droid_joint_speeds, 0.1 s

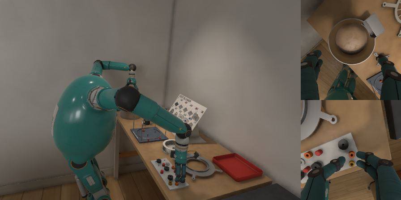R joints 79 110 -97 104 103 -57 116, 333 -546 55, 2 1 -100, -33 -94 -1, 24, tips 0 -21 145, 12 20 146, -12 20 147. L joints 100 105 -81 112 -72 88 -12, 381 418 225, 1 0 -100, 76 -65 1, 126, tips 0 75 145, 12 -74 147, -12 -74 147. Torso joints 468. Base. Camera -115 -1180 615, 39 89 -25, 92 -38 8

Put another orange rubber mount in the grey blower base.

[-0.13, -0.13, -0.07, -0.06, -0.05, 0.22, 0.03, 0.81, 0.000, 0.000, 0.000, 0.000, 0.000, 0.000, 0.000, 0.000, 0.000, 0.00, 0.00, 0.00, 0.00, 0.00, 0.00, 0.00, 0.00, 0.000, 0.000, 0.000, 0.000, 0.000, 0.000, 0.000, 0.000, 0.000, 0.000, 0.000, 0.000, 0.00]
